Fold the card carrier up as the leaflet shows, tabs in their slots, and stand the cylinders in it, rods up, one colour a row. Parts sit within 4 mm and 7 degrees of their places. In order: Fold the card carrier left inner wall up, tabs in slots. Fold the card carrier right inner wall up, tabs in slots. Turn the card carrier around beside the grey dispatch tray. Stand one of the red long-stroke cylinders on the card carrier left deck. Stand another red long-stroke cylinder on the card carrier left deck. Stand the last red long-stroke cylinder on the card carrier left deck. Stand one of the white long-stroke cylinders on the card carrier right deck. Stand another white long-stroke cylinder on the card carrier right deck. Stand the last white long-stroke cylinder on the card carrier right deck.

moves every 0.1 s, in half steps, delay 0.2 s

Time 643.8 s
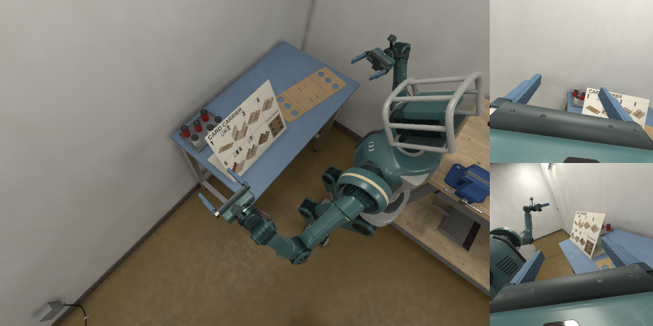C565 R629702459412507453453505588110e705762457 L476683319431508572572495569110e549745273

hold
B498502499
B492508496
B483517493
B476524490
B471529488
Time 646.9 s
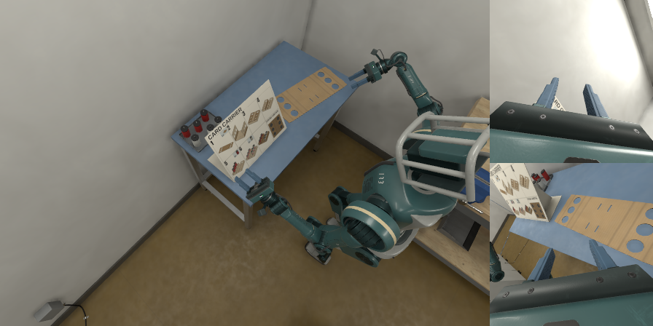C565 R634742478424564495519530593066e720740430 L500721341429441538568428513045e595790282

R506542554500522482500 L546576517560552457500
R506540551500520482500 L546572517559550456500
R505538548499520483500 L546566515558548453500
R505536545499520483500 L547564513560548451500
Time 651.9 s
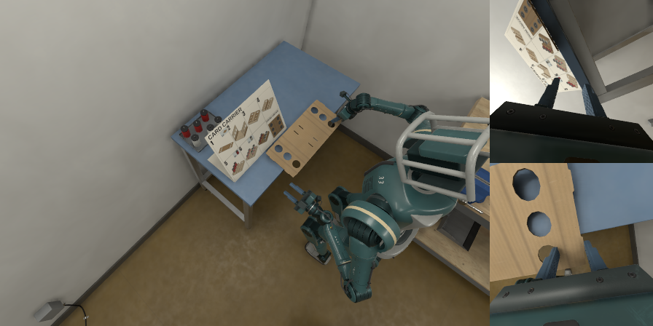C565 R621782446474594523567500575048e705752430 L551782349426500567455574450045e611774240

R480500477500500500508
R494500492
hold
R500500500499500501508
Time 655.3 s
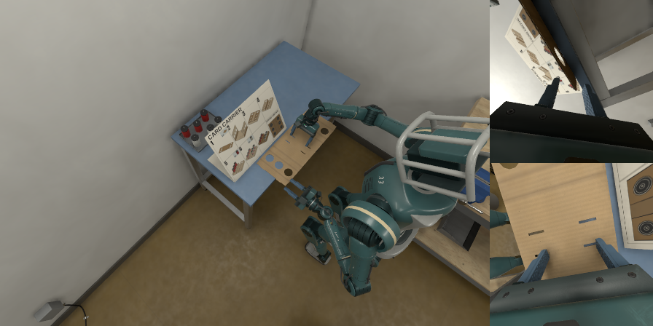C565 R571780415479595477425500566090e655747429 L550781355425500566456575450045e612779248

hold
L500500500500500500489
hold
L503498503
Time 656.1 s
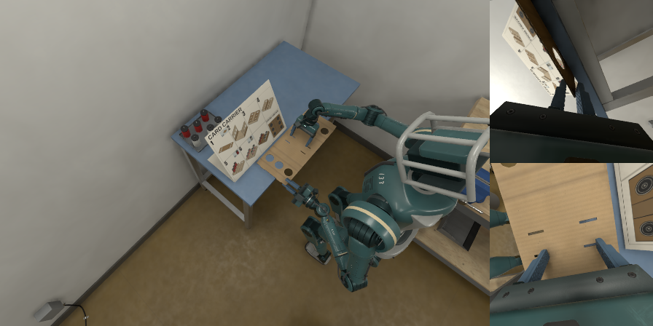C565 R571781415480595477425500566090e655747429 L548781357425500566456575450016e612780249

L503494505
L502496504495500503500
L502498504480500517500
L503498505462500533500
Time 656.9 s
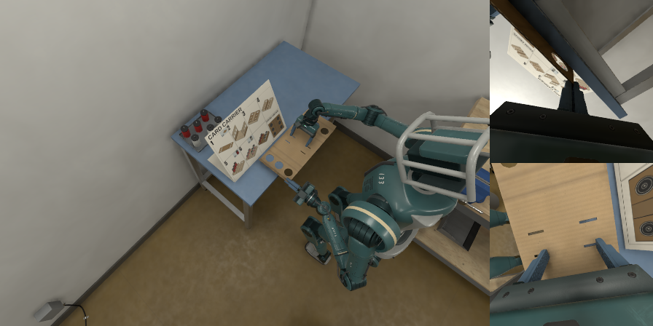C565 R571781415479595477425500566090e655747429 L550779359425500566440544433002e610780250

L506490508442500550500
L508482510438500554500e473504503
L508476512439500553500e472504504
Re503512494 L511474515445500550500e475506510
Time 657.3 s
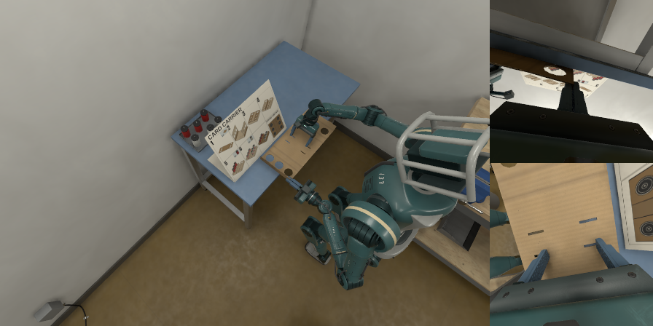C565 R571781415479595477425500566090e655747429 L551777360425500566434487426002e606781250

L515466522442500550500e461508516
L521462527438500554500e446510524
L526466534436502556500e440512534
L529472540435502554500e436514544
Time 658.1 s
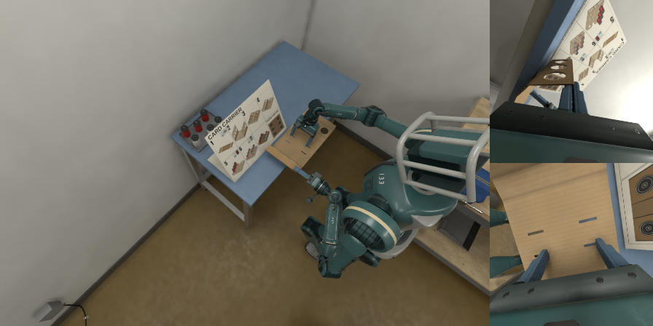C565 R571781415480595477425500566089e655748428 L559764369424500566480405477002e589785262

L535500545440502551500e490508556
L533504544440502551500
L532512542439502553500
L532518542436502556500
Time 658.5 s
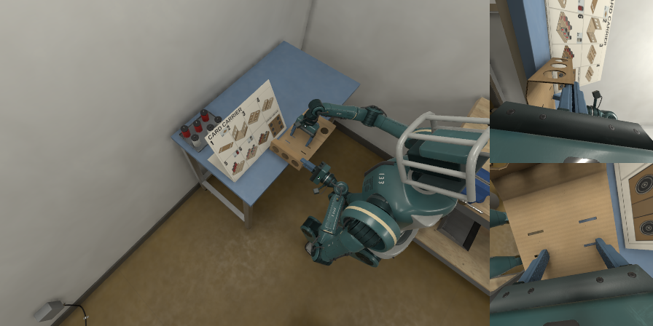C565 R571781415480595477425500566089e655748428 L568763379425500566524407527002e585788278

L529522537438502554500
L526526534440500551500
L521534530440500551500e493498532
L520538526440500551500e490498526
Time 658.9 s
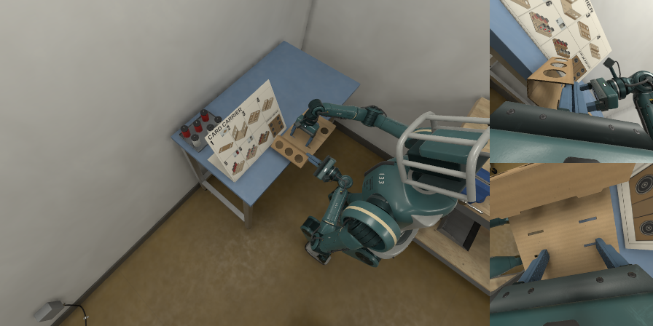C565 R571781415480595477425500566089e655748428 L575766387425500566555445562002e586788287

L512534519451502542500
L508524512465502530500
L503512505482502517500
L499504501495500506500
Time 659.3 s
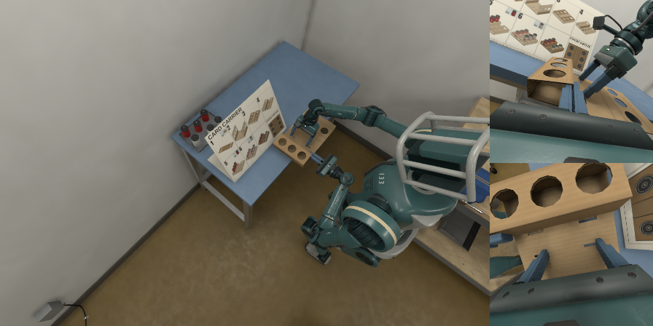C565 R571781415480595477425500566089e655748428 L579773392425500566566489575002e585788291

hold
hold
L502504504
L503508505501500501500
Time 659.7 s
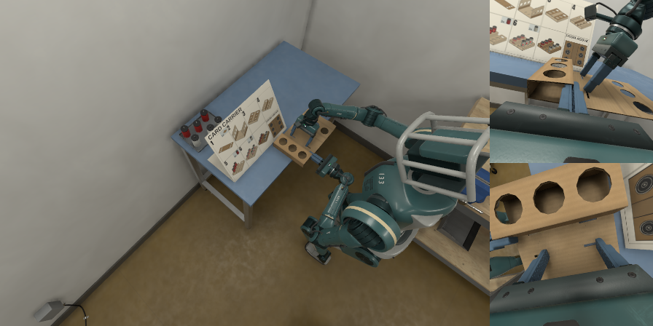C565 R571781415480595477425500567089e655748428 L580774392425500566566500575002e585788291

L502510504
L499508501
L496506496
L493504493
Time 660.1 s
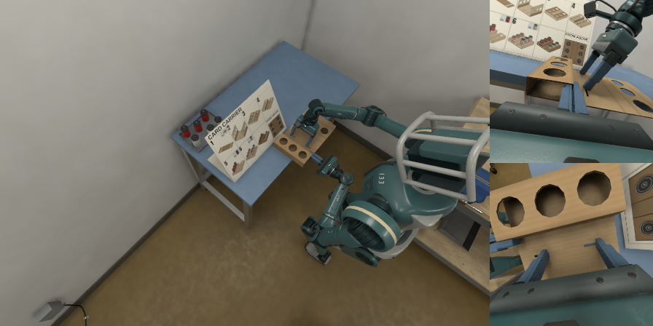C565 R571781415479595477425500567089e655748428 L581776393425500566566499575002e586788292

L491504492
L493504493
L494504495
hold
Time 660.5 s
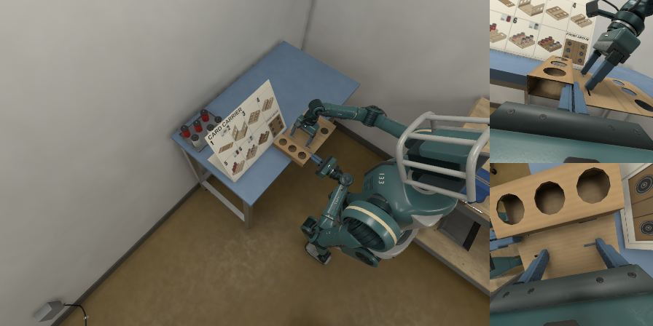C565 R571781415479595477426500567089e655748428 L580776392425500566566499575002e585788290

L497506500
L502506504
hold
L502506504
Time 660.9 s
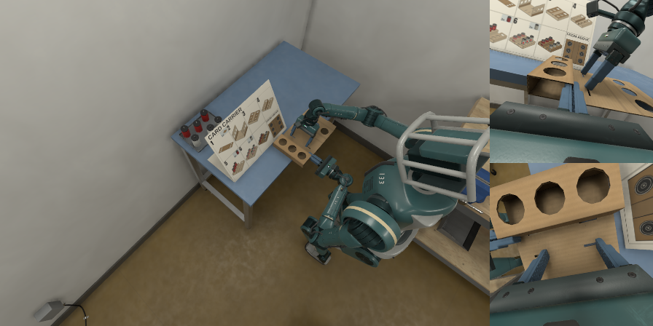C565 R571781415479595477426499567089e655748428 L580777392425499566566499575002e585788290

hold
hold
L499502501500500500500
hold
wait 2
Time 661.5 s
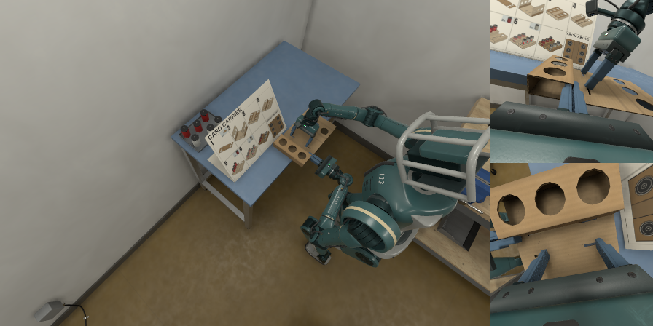C565 R571781415479595477426500567089e655748428 L580777392425500566566501575002e585788291

L499502501500500500500
hold
hold
hold
L499502501500500500513
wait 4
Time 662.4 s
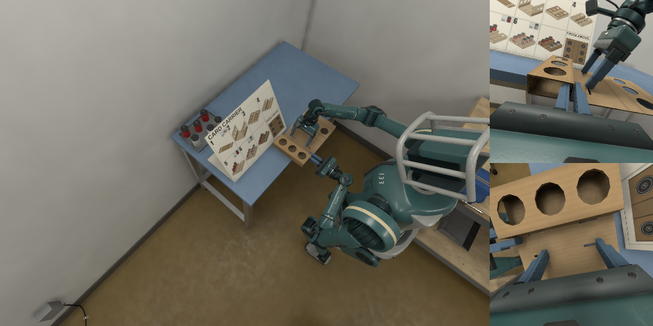C565 R571781415479595477425500567089e655748428 L580777392425500566566501575015e585788291

Le490498505
L500500500503500500500e477494511
Le468490517
L507502495e475492513
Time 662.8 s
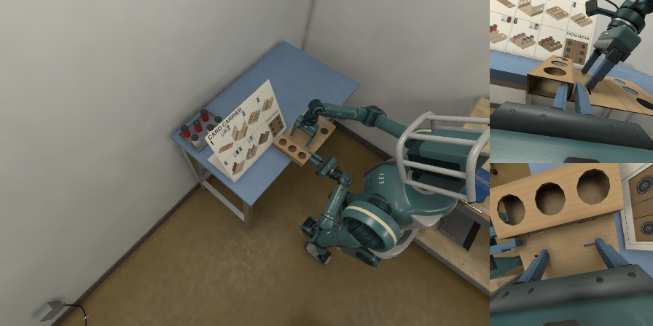C565 R571781415479595477425500567089e655748428 L580777392425500566566501575015e583787292

L527504482e499500499
R501512501 L538504472e512504489
R501506501 L531502477e508502494
R501498501503506505500 L519506490501506496485e491498492
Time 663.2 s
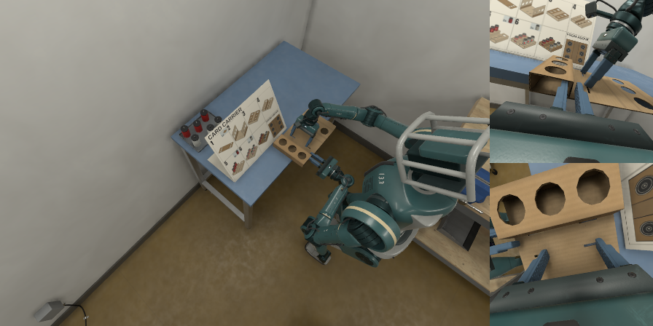C565 R571781415479595477425500567089e655748428 L583777389425499566566500575015e581787292

R503492500508520518500 L516520503502524486500e471492479
R505484497510536533500 L521532513503544476500e447482460
R508478494510548549500 L531536517504560466500e425470449
R512472492505554561500 L542530513504572460500e411456447
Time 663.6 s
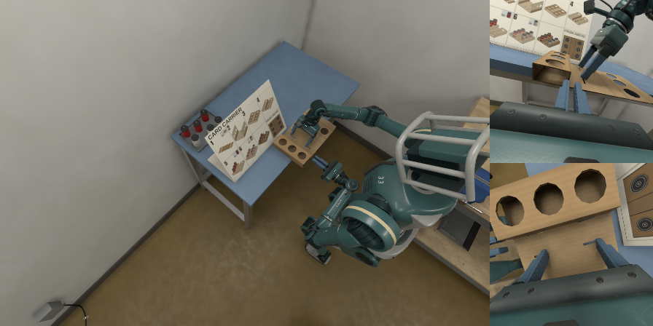C565 R571779415469594483433491574090e662751429 L588780388433504575574494567001e575785288

R521470489492550568500 L553516504501578463500e404444451
R529468483480540573460 L561496495498580469540e403430461
R538468478471528574460 L562472488499580477540e407420475
R545470474464520573460 L556452483501580487540e410414489
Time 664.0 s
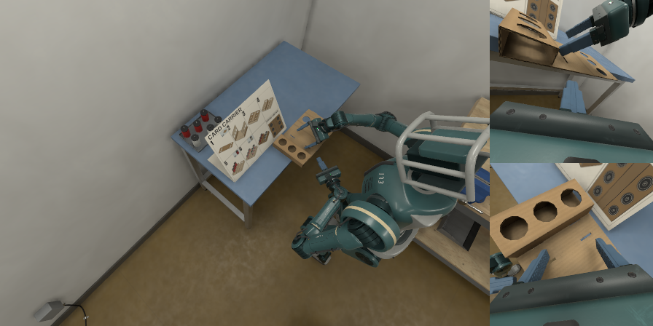C565 R575773413428569503475470592090e687764424 L598785390483515597593470521000e556774278

R549474469455510568465e629538414 L544436481504576493540
R552474472447504562500e609524415 L531428480504568496540
R551474482438504557500 L516426485501556499540
R546474493430504550500 L505436494500546503540
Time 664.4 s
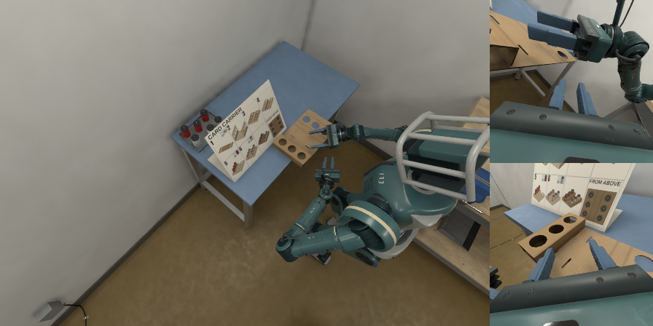C565 R585767406403525500498492600058e713772407 L608774386539513591587462468032e538755278

R541478505423504541500 L496446502499538504540
R536486514418502534500 L489460506495532506536
R532492521418502528500 L485472511492526509500
R531498525418500526500e515476516 L481482518492522512500
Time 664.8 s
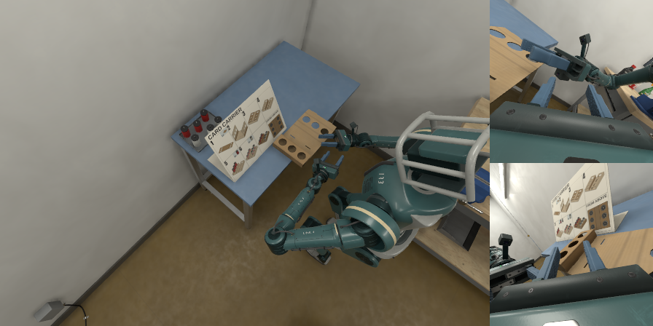C565 R594762404401489500495543590045e725767404 L609761385566514574573462443068e529737284

R528504525418498523500e510484509 L478490521489518515500
R527506524416494521500e509486508 L476496521488516516500
R525510526415492520500e508492500 L473502524487514518500
R524514524418492520500e508496497 L470508527487514521500
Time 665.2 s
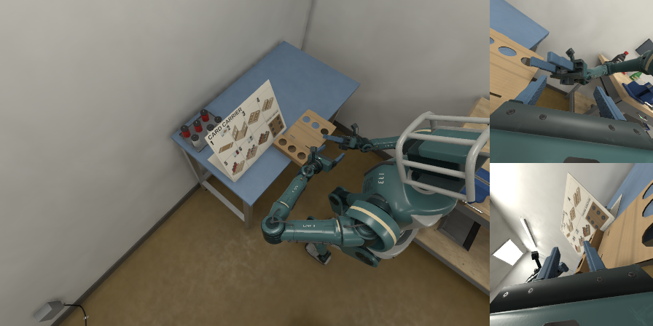C565 R600761409404474510484581556045e727764406 L605758388574524563567464435090e526726291

R525516523418490520500e508494500 L467512527486512525500
R525518523416490521500 L465516527483510528500
R525518523416490521500 L463518529483508528500
R525518523418490523500 L460518529483508531500
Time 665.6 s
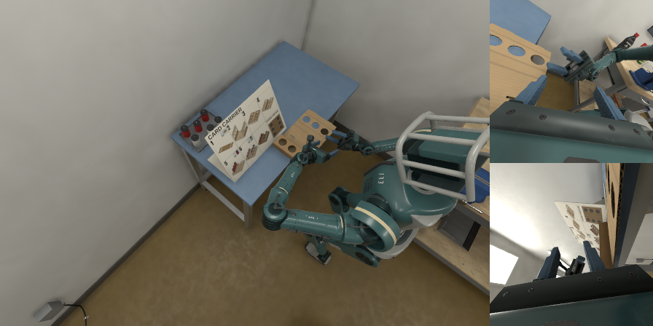C565 R607764414408469524466593489045e730761406 L598760394574544550565468431090e527709303

R525520523416490524500 L456518528482508532500
R527522521416492527500 L458518526481506534500
R527520521416494527500 L456518525482506535500
R525520523418496528500 L456516525481504536500
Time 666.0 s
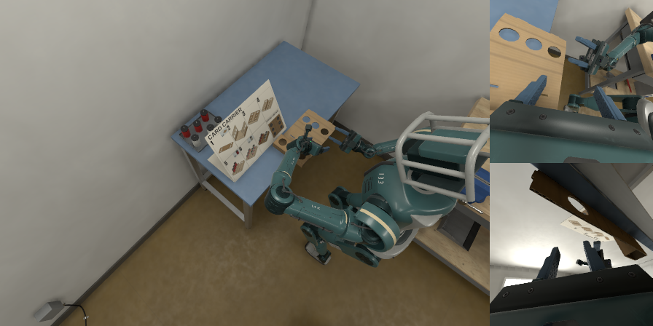C565 R612769419412471537453561436045e732759406 L589764400564566539568475431090e532697314

R524522524419498530500 L459516522481502536500
R524524524418502531500 L460514521479502538500
R525524523419504530500 L459512519479502538500e555456558
R527526521418506531500 L459510519479500538500e558462558
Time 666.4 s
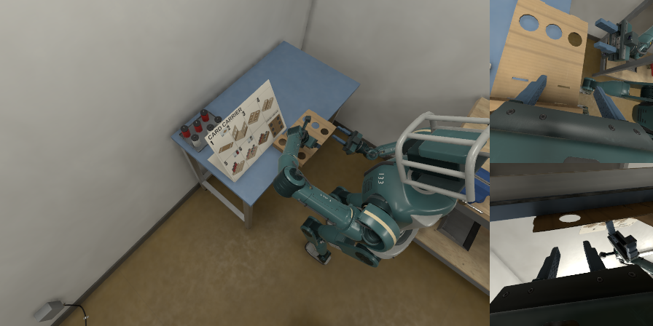C565 R617773423416477549448510415045e733759405 L581767405548583528571483432090e538688323

R525528520421508534500 L461508519481498539500e551482551
R521528519429508531500 L466508517482498538500e539500543
R515522513446506521500 L474506511486498528500e527506533
R510512507467504513500 L483504507492498517500e517504520
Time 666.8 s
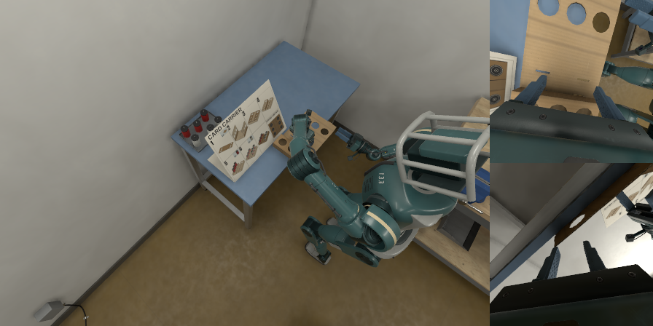C565 R623778428423491563450449431045e736758403 L572769409522596515574493433090e550682334

hold
hold
R500500500500500500500 L500500500500500500500
L500500500
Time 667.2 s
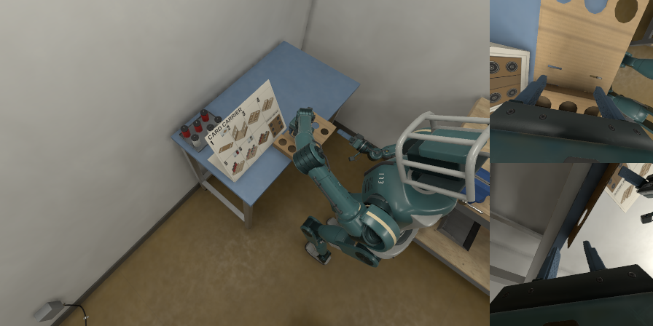C565 R626781430425500567455426450045e737757403 L568770411507599508575500434090e554682339

hold
R493500505 L500508500
R479498514503500500500 L499526499500502500500e489524503
R467498522503502500500 L496542499e483536504
R462500528 L493548499e486538506
R467500527500500500485 L496546499500502500500e490534505
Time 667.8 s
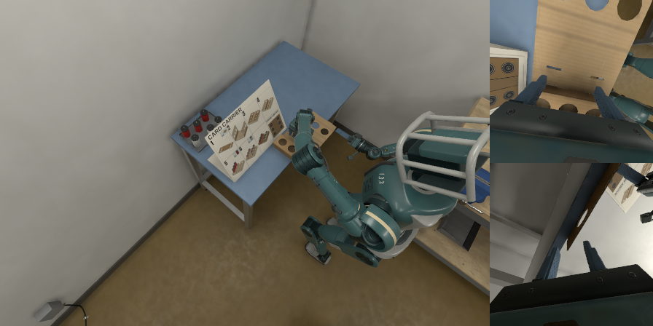C565 R623781432426499567455426449045e736758403 L568773411507599508575500434090e553684339

R482500517 L499536499e493528505
R496498504500500500475 L500524500
L500514500
R499500499500500500484
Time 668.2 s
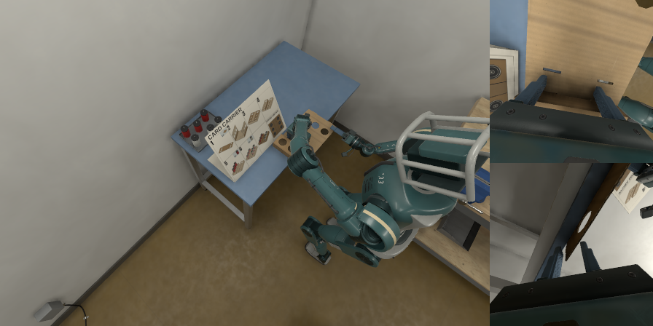C565 R617781436426499567455426450026e731763403 L567781411507599508574500433090e551692341

R496498496
R494496495499498499493
R494494495499498499494
R496496496507500493500
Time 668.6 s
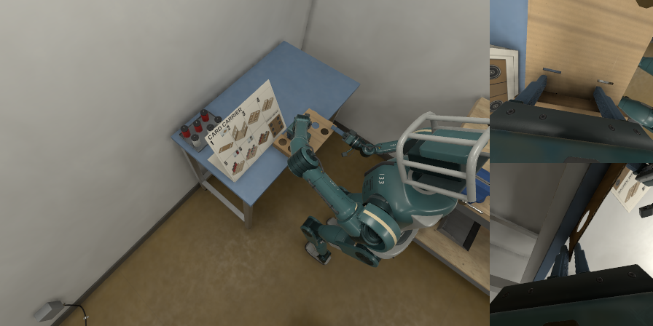C565 R617780436426499567455426450007e730763403 L567781411507599508574500433090e551692341

R494498495526500477500
R493498493542498462500
R491498492555498450490
R491498489559500446500
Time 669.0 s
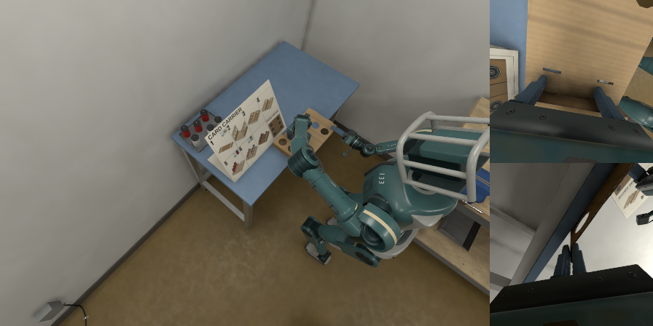C565 R617779435426499568445442440006e730763404 L567781411507599508574500433090e551692341

R491498492557500449500e490496518
R493496493555500450500e491492519
R491490492558500447500e490492518
R490482491561500444500e490494518
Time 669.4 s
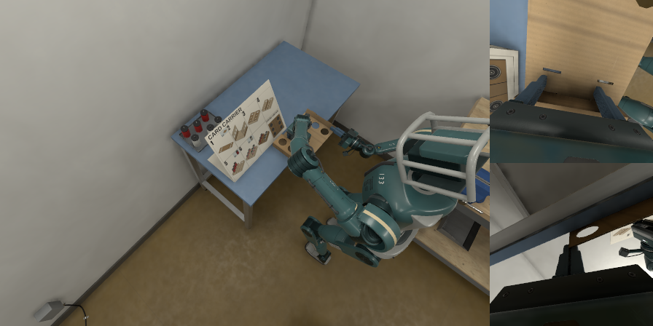C565 R615778433426499567433495426002e728762407 L567781411507599508574500433090e551692341

R491478489558500447500e490494518
R486472485557500449500
R482466481558502447500
R476466473562502446500
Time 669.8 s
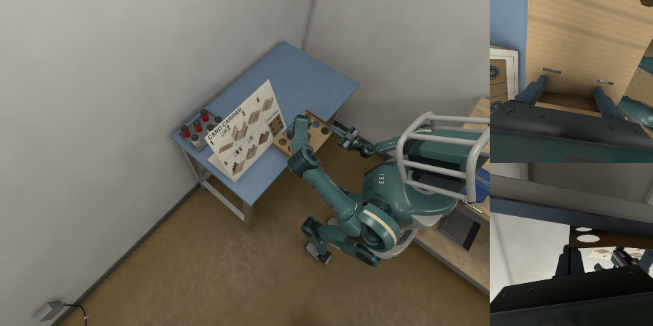C565 R613772431426499567442551437002e726761411 L567781411507599508574500433090e551692341

R471470469564500444500
R465474464562500443500e455522511
R461478460565500443500e445526510
R460488458564498444500e442528505
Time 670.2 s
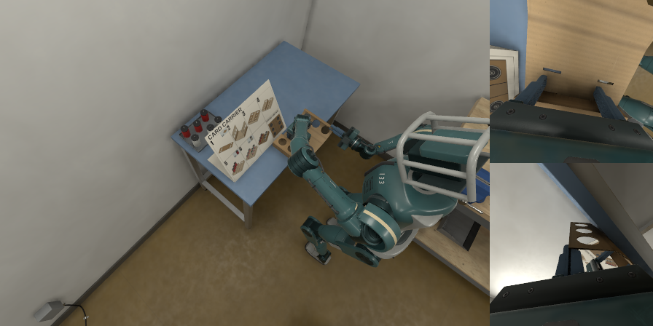C565 R608765425426499568473592472002e719764413 L567781411507599508574500432090e551692341

R460494458559498446500e442528499
R461498460558498447500e443526497
R463502461560498449500e443522497
R463506461561498447500e443518497
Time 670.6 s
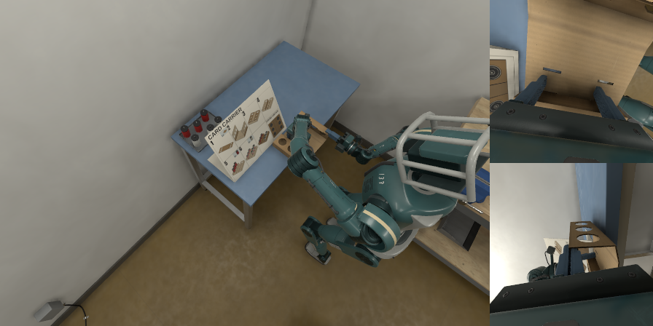C565 R600763416426500568514598515002e706770414 L567781411507599508574500432090e551692341

R464512462562500446500e445514496
R465518464562500446500e447512496
R468524466561498447500e452510497
R473528470561498447500e457508497
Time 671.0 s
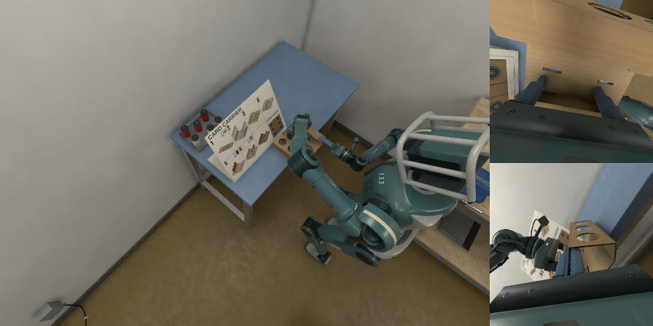C565 R593765409426500568545574549002e697773413 L567781411507599508574500432090e551692341

R475534474561498447500e463504496
R479536478557498452500e469502499
R486532485545498462500e479500500
R491522492531498474500
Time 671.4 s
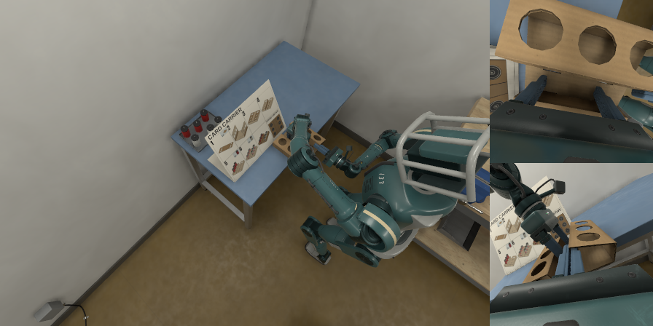C565 R587772402426500568567518573002e686775412 L567781411507599508574500432090e551692341

R496510496516498488500
hold
hold
R496504496503500503500
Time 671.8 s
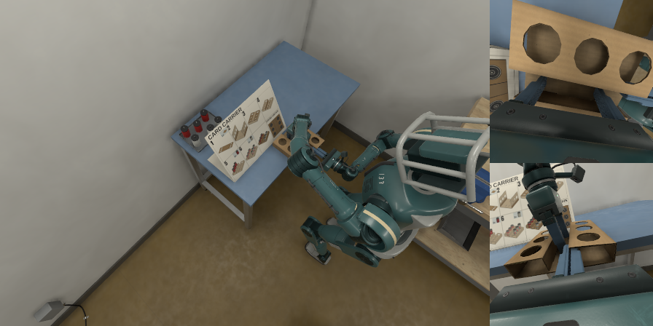C565 R586775401426500567567499574002e684775412 L567781411507599508574500433090e551692341

R493508493503502503500
R496508496
R500506500
R503504505
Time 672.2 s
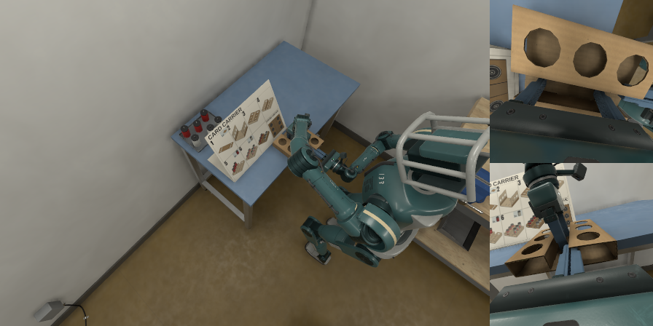C565 R585776400427500568568499573002e683776411 L567781411507599508574500433090e551692341

R506504508
R508504510
R509504511
R508506510
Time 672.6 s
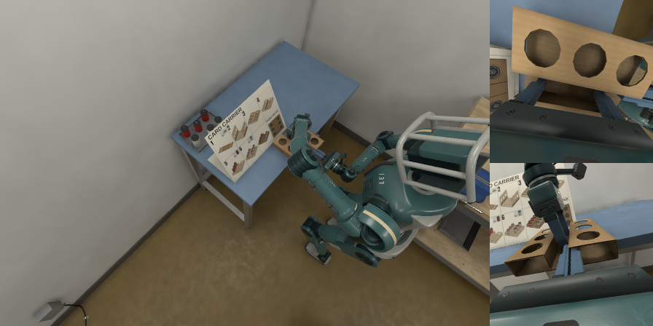C565 R585776400426500567567499574002e684776411 L567781411507599508574501433090e551692341

hold
R500504503
R499506499
R497506497
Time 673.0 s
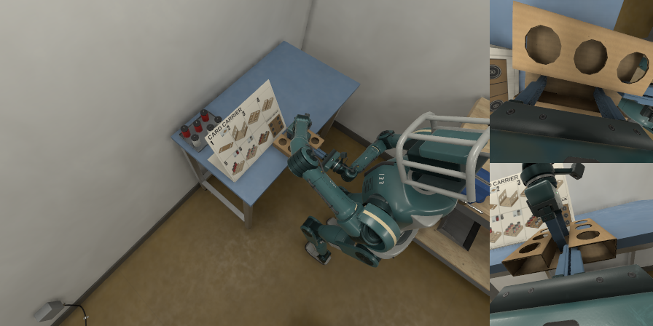C565 R586777401426500567567499574002e684776412 L567781411507599508574501433090e551692341

hold
hold
R499502501500500500500
hold
hold
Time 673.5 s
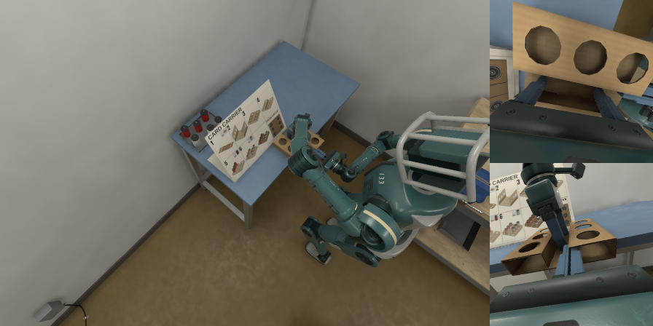C565 R586777401427499568568498573002e684776411 L567781411506599508574501433090e551692341

hold
R499502501500500500500
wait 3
R499502501500500500513
hold
hold
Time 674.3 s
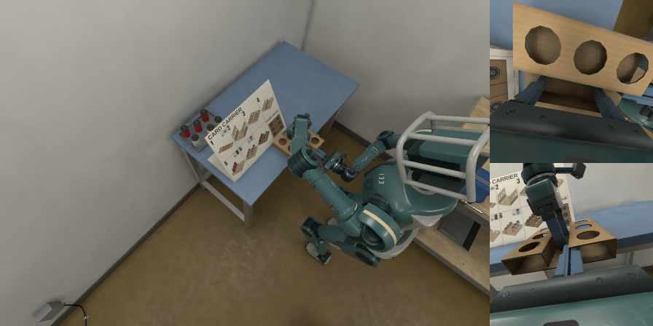C565 R586777401426500568568498573002e684776411 L567781411507599508574500433090e551692341

hold
R500500500
R514500488500500503500
R534504468499500504500
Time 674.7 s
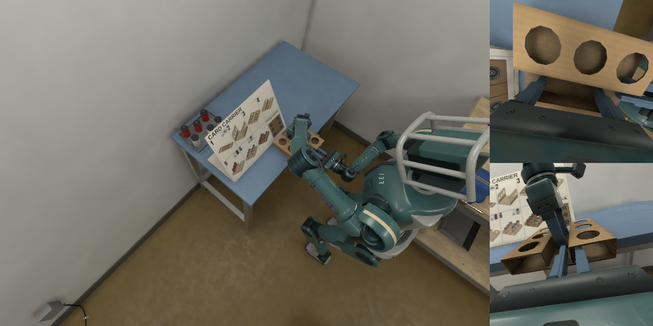C565 R585777401426500568568498574015e684776411 L567781411507599508574500433090e551692341

R536504465 L501502499
R524502476 L501482499
R514500488 L500454500
R512500489 L499428501
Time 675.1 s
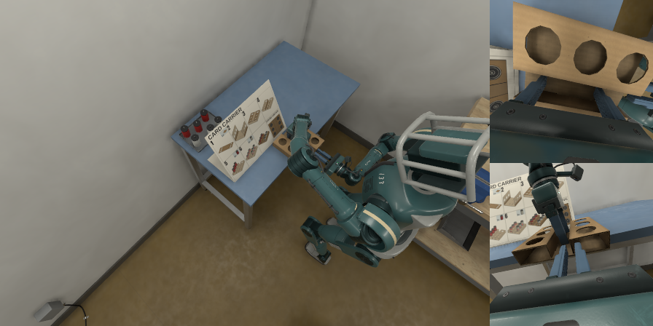C565 R591777395426499568568499574015e687778408 L567781411507599507574500433090e551691340

R505498486493492502500 L499432480498496493500
R493492483479480503500 L497454449495492485500
R482484475465466506500 L493472415494486473500
R478476464454456510500 L491478390494482465500
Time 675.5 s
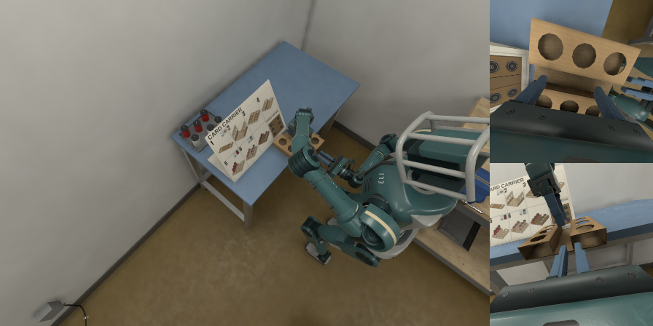C565 R593777393425500566566501575015e689778408 L567769409509599507575498434090e550686337

R479468454447450511500e521456551 L496490376493478456500e431506376
R482462451444448511529 L506504371495474452500
R483460453445450510500 L514524373496468448500
R483460456448452510500 L525542380494464444500
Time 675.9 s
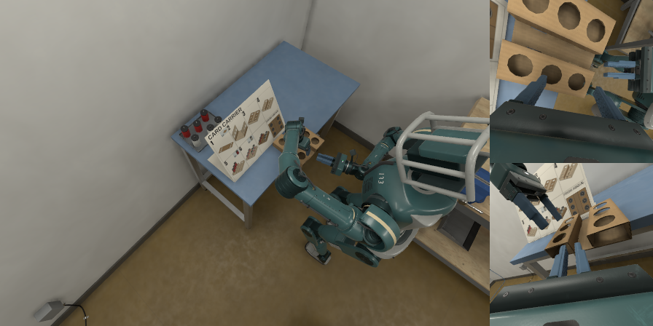C565 R588771384407512534536536586015e694768419 L565764384535593506580473447090e533685308

R481456461454452510500 L532558389491458444500e470592363
R483456471462452509500 L537564402490454445500e488590376
R483456480471450509500 L536572409486450450500e503574392
R485456489479450508500 L534582415480448453500
